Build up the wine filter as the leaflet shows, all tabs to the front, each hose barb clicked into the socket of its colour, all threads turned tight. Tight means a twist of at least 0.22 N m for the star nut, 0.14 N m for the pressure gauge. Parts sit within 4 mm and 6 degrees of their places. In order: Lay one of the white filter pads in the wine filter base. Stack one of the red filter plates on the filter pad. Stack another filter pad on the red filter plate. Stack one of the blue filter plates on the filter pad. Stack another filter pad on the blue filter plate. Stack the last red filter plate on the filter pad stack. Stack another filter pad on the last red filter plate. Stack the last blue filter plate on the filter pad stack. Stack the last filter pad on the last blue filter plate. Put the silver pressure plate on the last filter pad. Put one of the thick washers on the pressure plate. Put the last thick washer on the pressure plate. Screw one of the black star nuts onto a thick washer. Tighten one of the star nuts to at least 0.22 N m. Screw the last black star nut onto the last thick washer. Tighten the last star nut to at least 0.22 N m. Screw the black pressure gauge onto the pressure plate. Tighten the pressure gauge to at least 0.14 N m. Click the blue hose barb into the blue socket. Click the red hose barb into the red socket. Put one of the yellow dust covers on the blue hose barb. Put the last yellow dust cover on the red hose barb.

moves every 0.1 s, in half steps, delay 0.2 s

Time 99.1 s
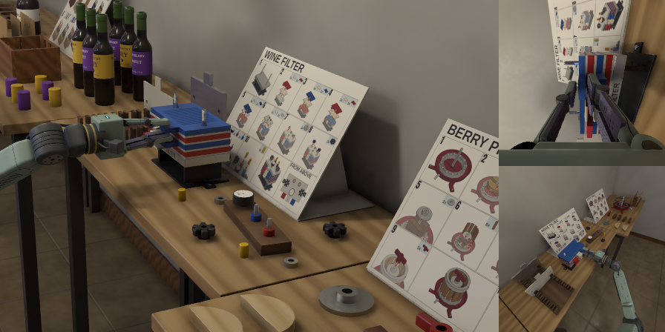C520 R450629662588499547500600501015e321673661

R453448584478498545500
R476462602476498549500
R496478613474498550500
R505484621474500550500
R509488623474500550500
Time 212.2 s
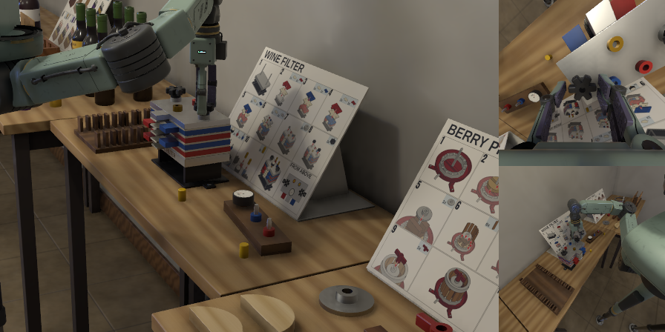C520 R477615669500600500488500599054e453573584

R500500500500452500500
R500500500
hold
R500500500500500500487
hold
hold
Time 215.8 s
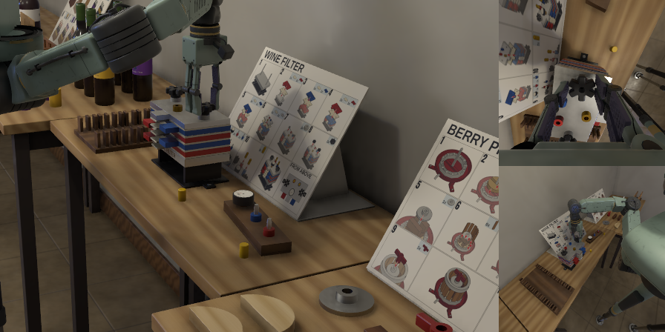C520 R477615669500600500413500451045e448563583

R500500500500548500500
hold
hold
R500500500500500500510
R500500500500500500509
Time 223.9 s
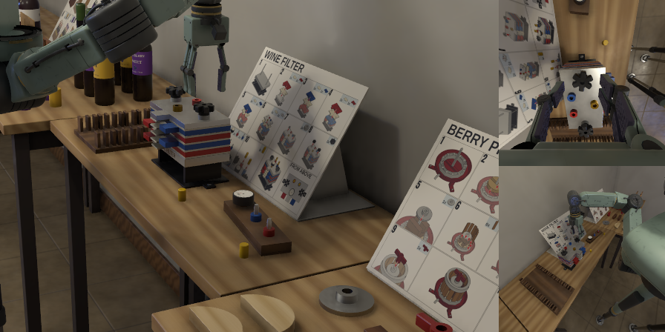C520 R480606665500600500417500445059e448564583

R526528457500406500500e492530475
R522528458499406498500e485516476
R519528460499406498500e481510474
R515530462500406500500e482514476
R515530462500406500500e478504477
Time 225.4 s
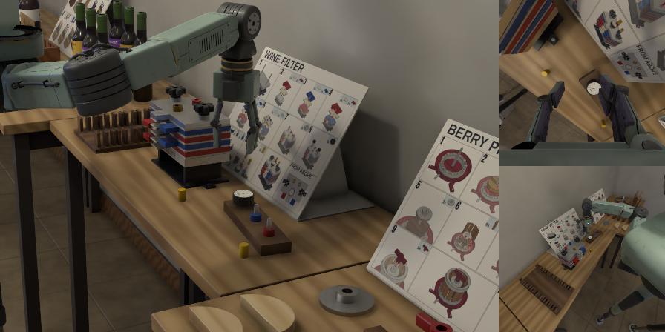C520 R496628635500600501600500490060e439582566

R513528463499406498500e485504489
R515528462499406498500e484508487
R514528464500414500500
R509530477500444500500
R502530490
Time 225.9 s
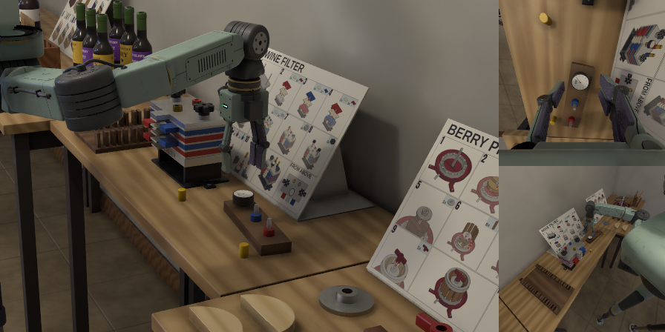C520 R500635625500600500576500565059e436586563

R500524500
R500516500
R500510500500500500500
R500506500
hold
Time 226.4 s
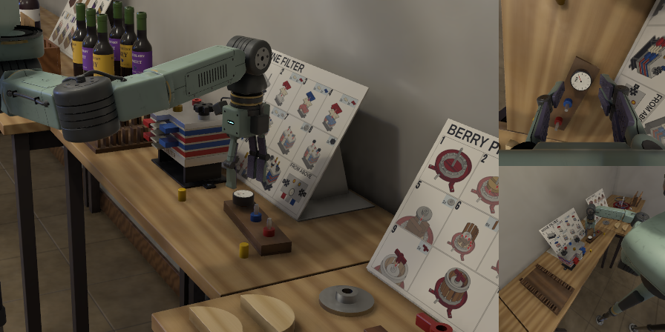C520 R500640624500600500569500572060e435590562

hold
hold
R500506500500470500500
R499514498500444500500
R499528498500454500500
R499536498500482500500
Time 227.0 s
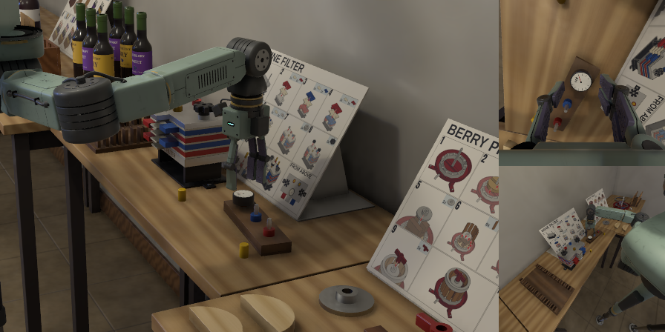C520 R500642624500600500559500581059e435591562

R500534500
R500524500500500500460
R500510500500500500460
R500504500500500500460
R500500500500500500460
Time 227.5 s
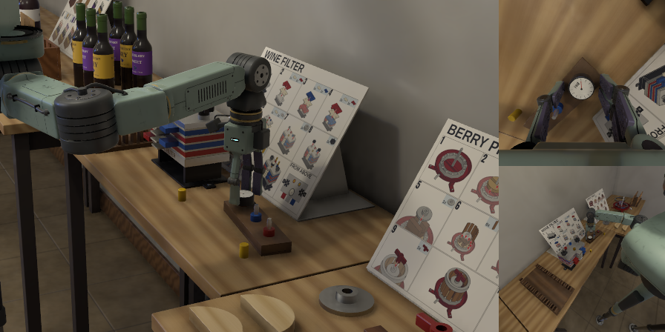C520 R500649624500600500547500588056e435595561

R500500500500500500460
R500500500500500500490
R500500500500500500490
R500500500500500500490
R500494500
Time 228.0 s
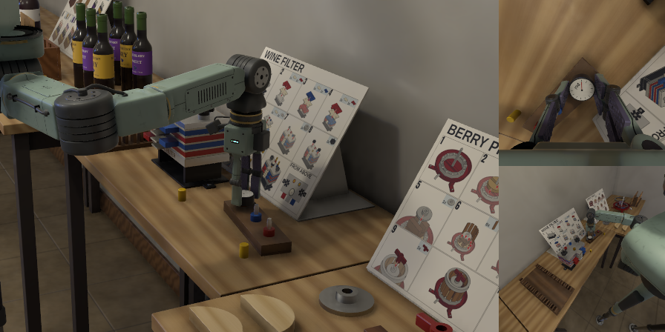C520 R500649624500600500547500588042e435595561

R497460503
R493422511
R477406532
R461412553500500500500e504434515
R452416567e504420520
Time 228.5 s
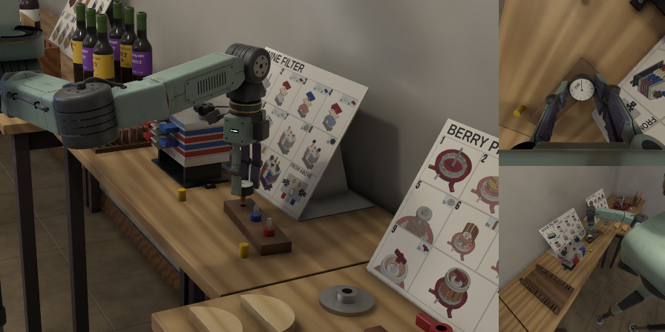C520 R499639625500600500547500588042e436588562

R450416571e508426525
R447416573501498502500e513442528
R447420573e514446532
R447420573e515446537
R445420575e521452540
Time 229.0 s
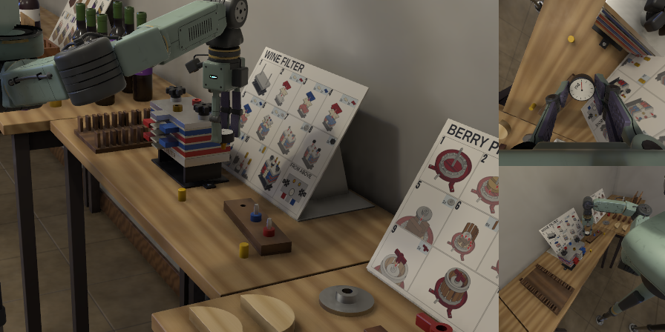C520 R486617642500600500546500589041e438571569

R448436578501498502500e532468544
R449454582
R451480591
R452502595500498500500
R453522600e548490567
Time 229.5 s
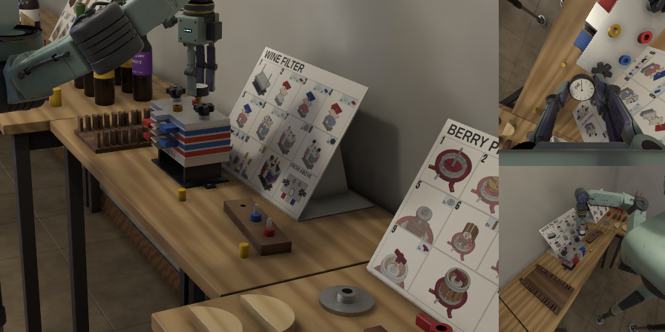C520 R472601662500600500545500589041e444560581

R456532594e561518569
R472536563e554538549
R488532526e531538518
R498524501
R502516499
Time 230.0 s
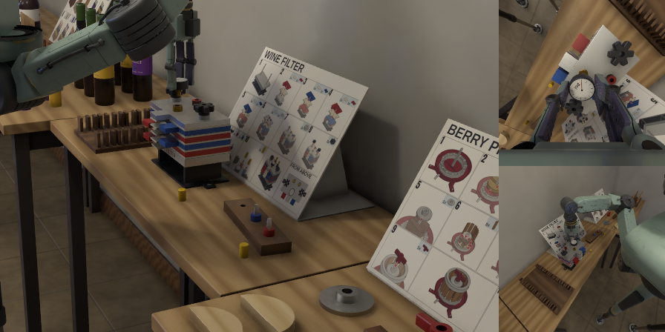C520 R462607683500600499544500590041e456564594

R503508500
R500506500
hold
hold
hold
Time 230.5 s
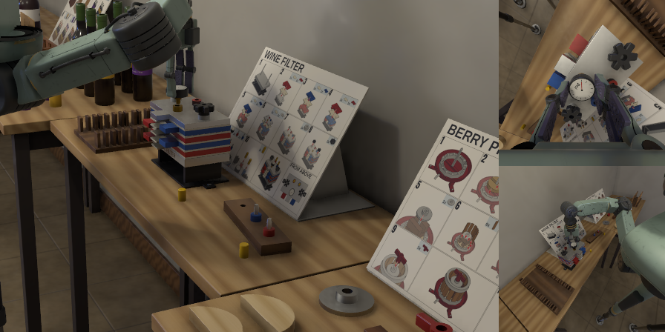C520 R462610683500600500544500590042e456565594

R500500500
R500504500
R500508500
R500510500
R500510500
R500512500
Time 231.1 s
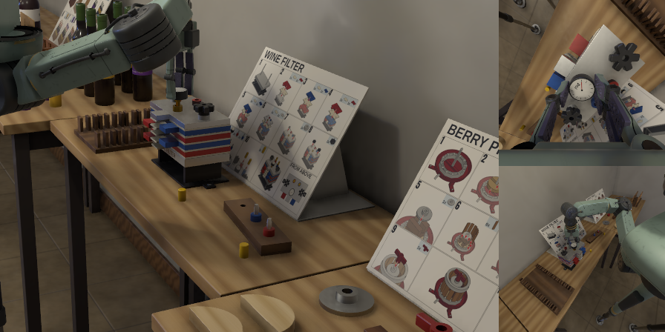C520 R462612683500600500544500590042e456566594

hold
R500500500
hold
hold
hold
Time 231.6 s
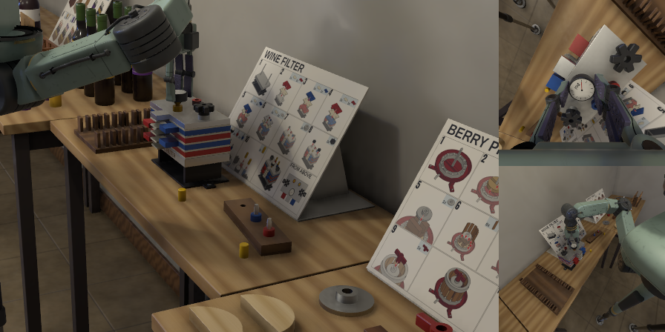C520 R461613683500600500544500590042e457566594

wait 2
R500500500500544500500
R502500499500588500500e492484499
R500500500500608500500e494490500
R502500499500610500500e500500500
R500500500500612500500e501502502
R500500500500612500500e500498500
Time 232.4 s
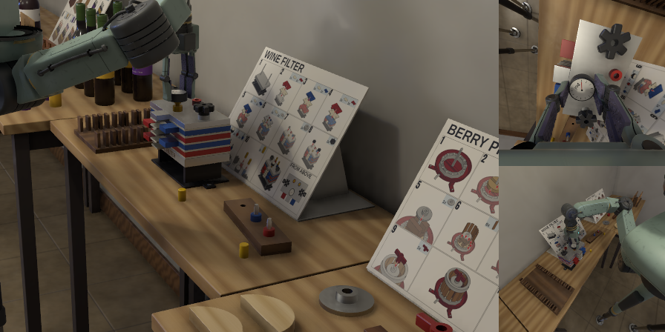C520 R461613683500600500586500550042e455564593

R500500500500612500500e500500500
R500500500500614500500e499498498
R500500500500610500500e500502500
R499500498500612500500e502502499
R499500498500610500500e499498498
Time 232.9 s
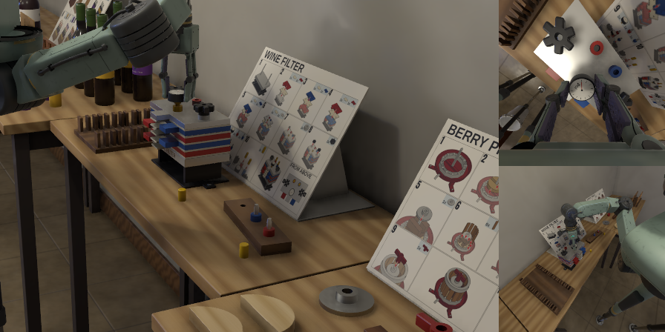C520 R462613683500600500589500455042e455564594

R499500498500610500500e500500500
R499500498500612500500e497498500
R499500498500612500500e500500500
R499500498500614500500e502502499
R500500500500610500500e499498498
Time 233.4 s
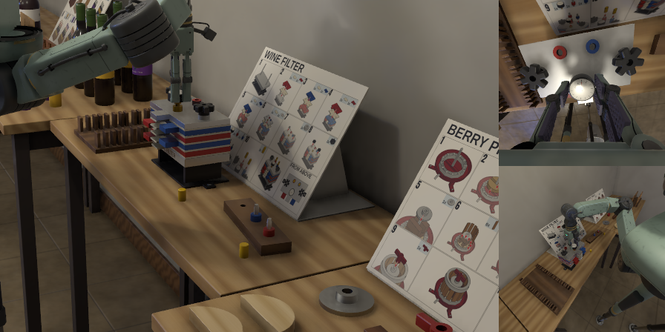C520 R462613683500600500511500401042e455563593

R498500501500610500500e500500500
R498500501500612500500e493490498
R498500501500612500500e495490497
R498500501500604500500e493488498
R498500501500568500500
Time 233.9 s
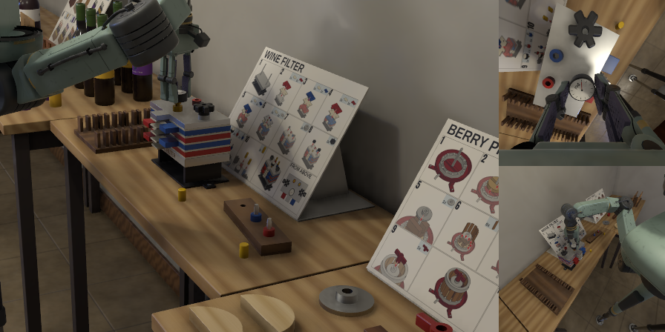C520 R462613682500600500424500435042e454562593

R498500501502526499500
hold
hold
R498500501500498500510
hold
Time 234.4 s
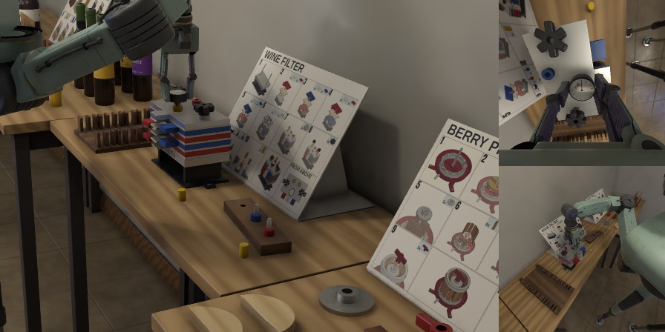C520 R462613682500600500404500471042e453561593

hold
hold
R502500499500492500500
R500500500500456500500
R501500502500414500500e527548504
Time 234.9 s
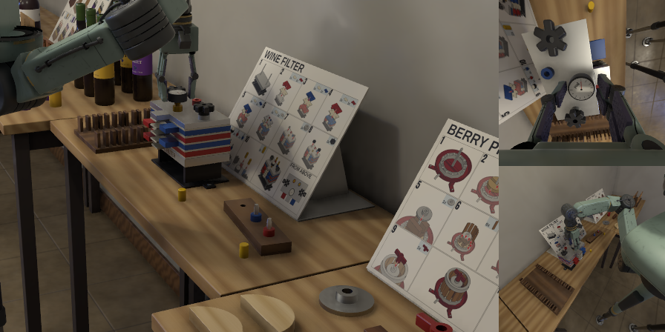C520 R461613683500600500404500470052e454561593

R501500502500390500500
R500502500500386500500
R500500500500386500500e513526503
R500500500500386500500e506512500
R500500500500386500500e500498500
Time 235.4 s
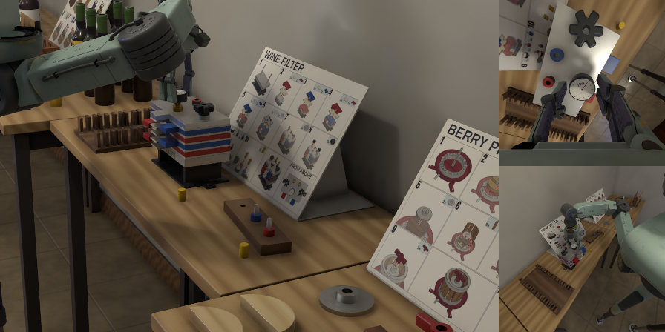C520 R462613683500600500455500411052e459572595

R500500500500384500500e499496498
R500500500500384500500e500500500
R500500500500384500500e497494500
R500500500500388500500e500500500
R500500500500386500500e499498498
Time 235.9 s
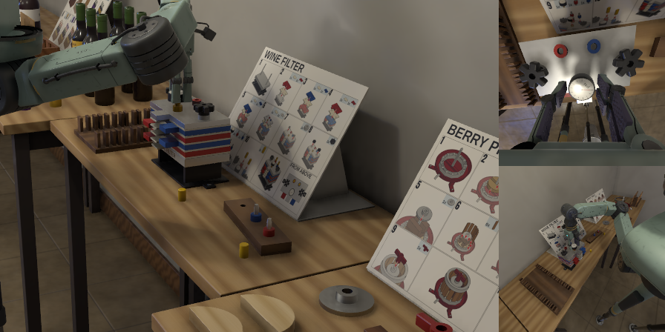C520 R462613683500600500553500415052e459572595

R500500500500386500500e499498498
R500500500500386500500e500500500
R500500500500386500500e502504499
R500502500500386500500e504510502
R500500500500386500500e499498498
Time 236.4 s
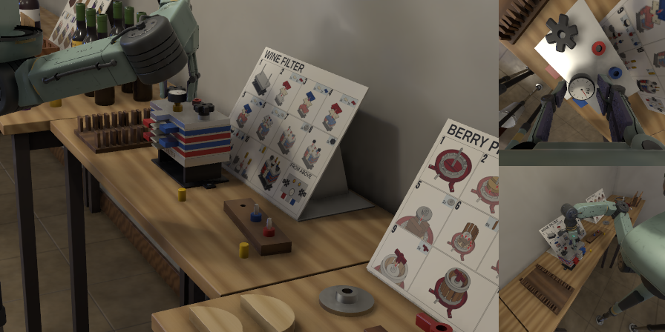C520 R462613683500600500600500501052e459572595

R500500500500384500500e500500500
R500498500500384500500e499496498
R500500500500386500500e497494500
R500500500500388500500e500500500
R500500500500386500500e497496500
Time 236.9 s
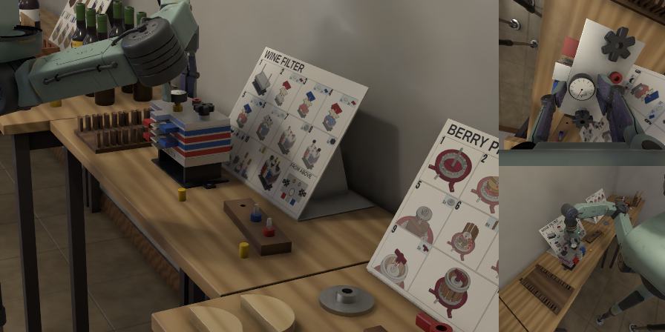C520 R462613683500600500552500585052e459572594

R500500500500386500500e504508502
R500500500500384500500e501502502
R500500500500384500500e503504500
R500500500500386500500e500500500
R500500500500384500500e508516504
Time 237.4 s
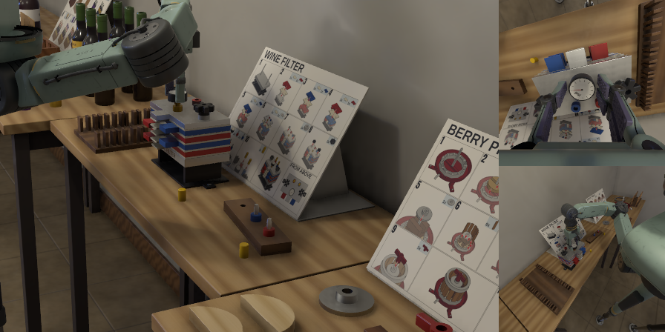C520 R462613683500600500455500589052e460572595

R500500500500394500500
R500500500500432500500
hold
hold
R500500500500500500487
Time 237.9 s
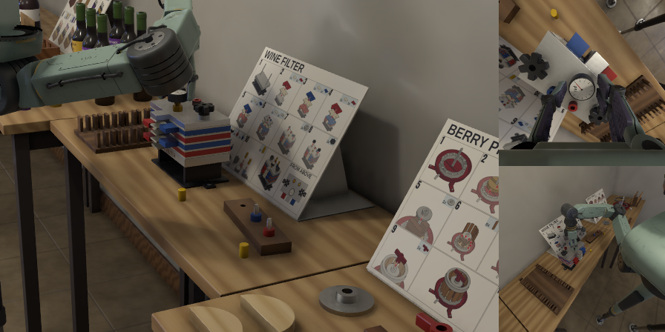C520 R462613683500600500404499528052e462577596

hold
hold
hold
hold
hold
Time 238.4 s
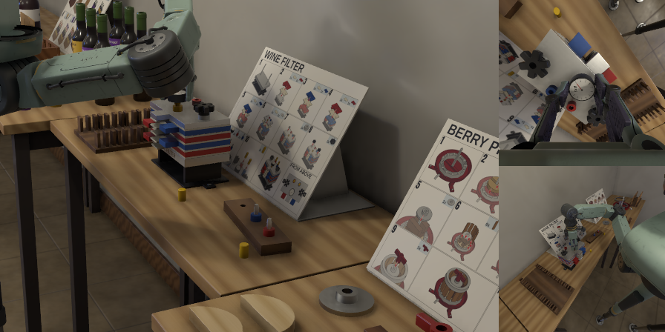C520 R462613683500600500404500528042e462577596

R500500500500508500495
R500500500500546500500
R500500500500588500500
R500500500500612500500e473444489
R500500500500614500500
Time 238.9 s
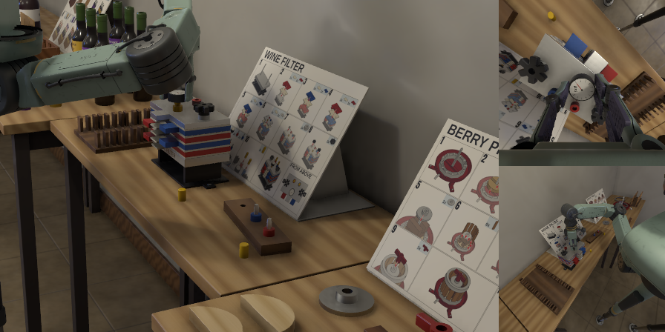C520 R462613683500600500417499556042e460574595

R500500500500614500500
R500500500500614500500e484470500
R500500500500618500500e493484501
R500500500500614500500e498496501
R500500500500616500500e504508502
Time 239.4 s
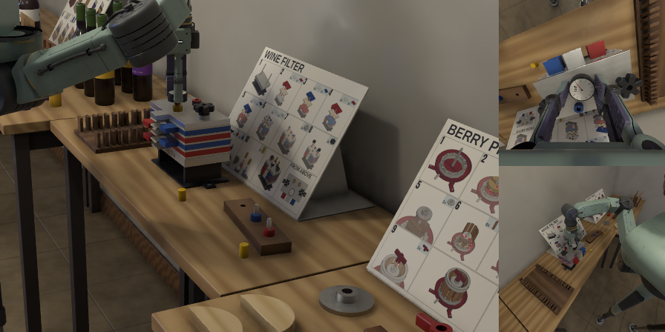C520 R462613683500600500504500600042e455564593

R500500500500614500500e503504503
R500500500498618501500e501500502
R500500500500616500500e501500502
R502500499500614500500e497496500
R502500499498614501500e500498500
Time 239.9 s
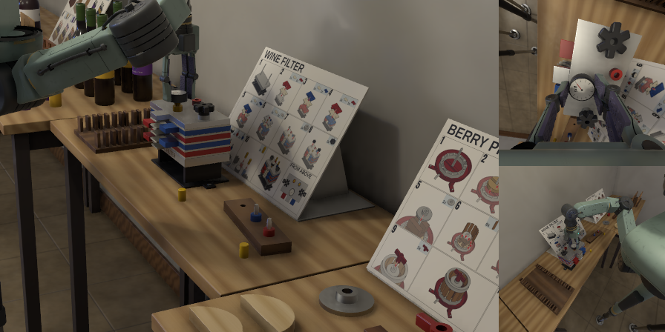C520 R462613683500600500588499548042e455564593

R500500500500616500500e497496500
R500500500500614500500e500500500
R500500500501614502500e506510500
R500500500500614500500e503504500
R500500500500614500500e500500500
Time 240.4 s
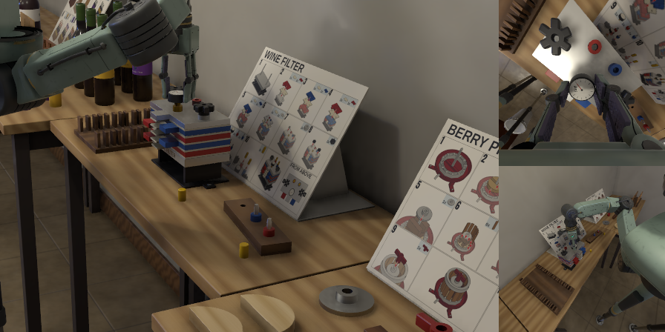C520 R462613683500600500586500450042e455564593

R500500500501616502500e499500498
R500500500501616502500e497496500
R500500500500618500500e502502499
R500500500500618500500e499498498
R500500500500616500500e499498498
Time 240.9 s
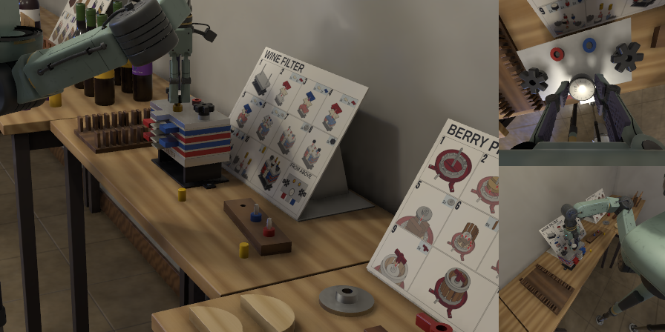C520 R462613683500600500502500400042e455563593

R500500500500614500500e504508499
R500500500500614500500e497496497
R500500500500616500500e487478497
R500500500500606500500e490484498
R500500500500570500500
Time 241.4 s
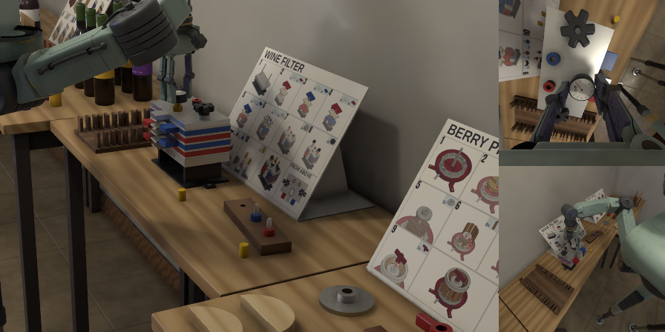C520 R462613683500600500416500446042e454561593

hold
hold
hold
R500500500500500500510
hold
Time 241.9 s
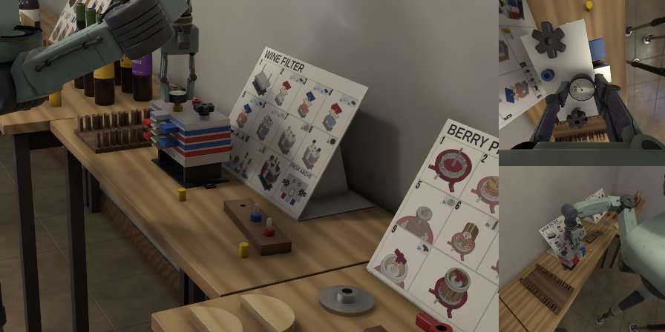C520 R462613683500600500403500474042e453560593

hold
hold
R500500500500476500500e510520499
R500500500500432500500
R500500500500398500500
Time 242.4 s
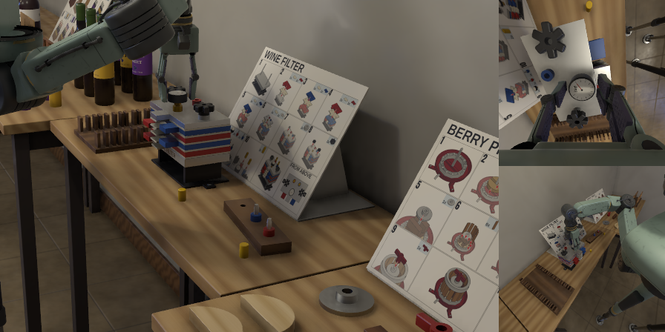C520 R462613683500600500405500469052e454561593

R500500500500386500500
R498502501500384500500
R500502500500384500500e514528504
R500500500500382500500e500498500
R500498500500386500500e499496498
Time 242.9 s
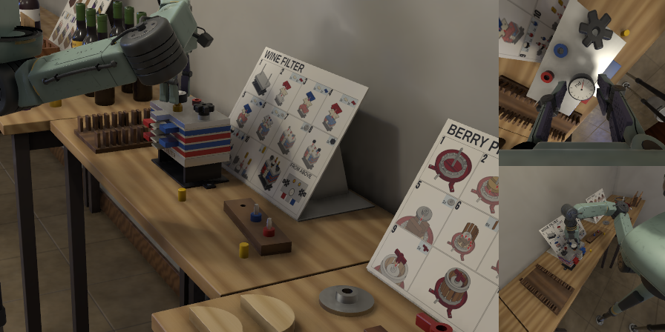C520 R462613683500600500472500404052e460573595

R500500500500386500500e498496501
R501502502500386500500e499498498
R500500500500386500500e500498500
R500498500500386500500e499496498
R500500500500386500500e501502502
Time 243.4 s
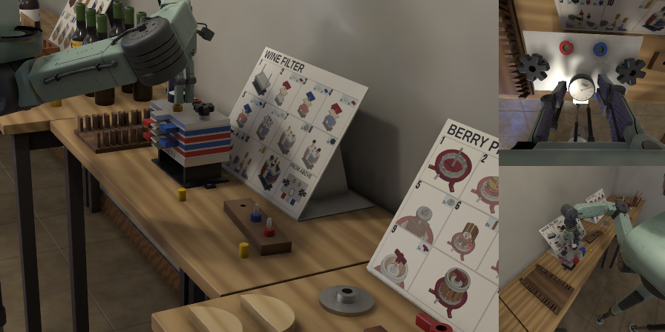C520 R462613683500600500567500426052e459572595

R500500500500384500500e497498497
R500500500500384500500e503508500
R500500500500386500500e501502502
R500500500500384500500e502502499
R500500500500384500500e500500500
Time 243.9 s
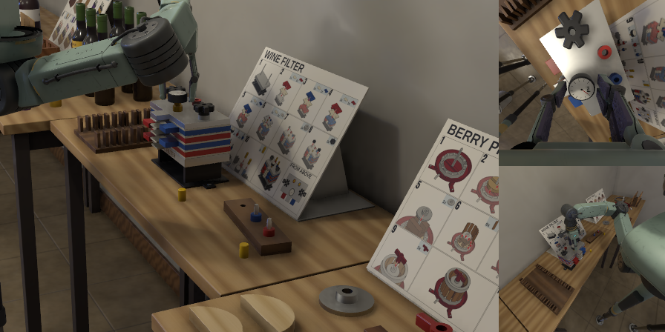C520 R462613683500600500598500519052e460573595

R500500500500382500500e497496497
R500500500500384500500e500500500
R500500500500386500500e499496498
R500500500500386500500e499498498
R500500500500384500500e499500498
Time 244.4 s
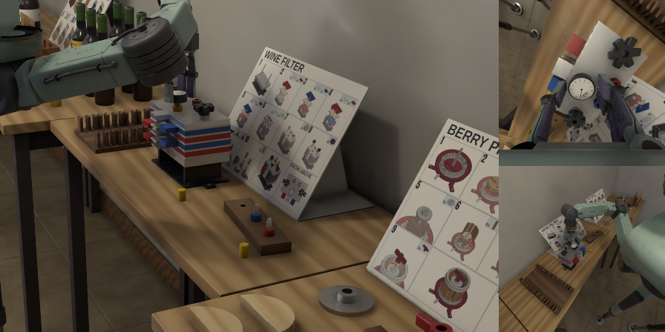C520 R462613683500600500535500594052e460572595

R500500500500384500500e497496500
R500500500500384500500e500500500
R500500500500386500500e499496498
R500500500500384500500e507514502
R500500500500384500500
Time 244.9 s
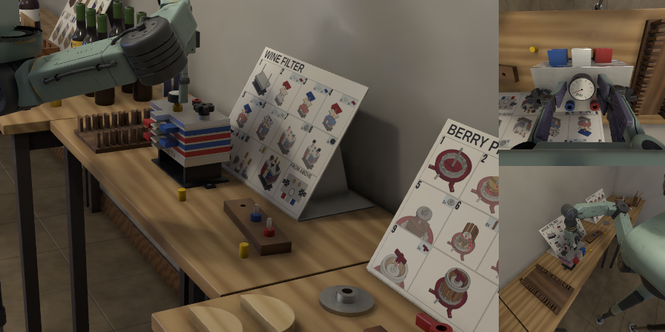C520 R462613683500600500437500578052e459572594

R500500500500410500500
R500500500500454500500
hold
hold
R500502500500502500486
